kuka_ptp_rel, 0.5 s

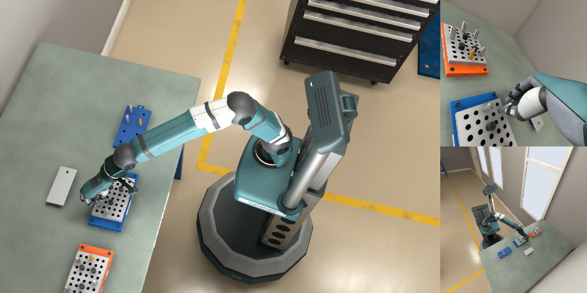R joints -41 27 84 32 0, 537 437 947, 0 0 -100, 75 66 1, 4, tips 15 38 124, 24 56 126, 6 57 125. Torso joints 476. Base. Camera 111 931 2451, 7 -48 -87, -94 -33 10

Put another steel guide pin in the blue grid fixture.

PTP_REL {A1 -0.06, A2 0.61, A3 1.56, A4 -2.18, A5 0.05}
GRIP(0.0)
SET_thumb({thumb_x 1.6, thumb_y 0.1, thumb_z 0.8})
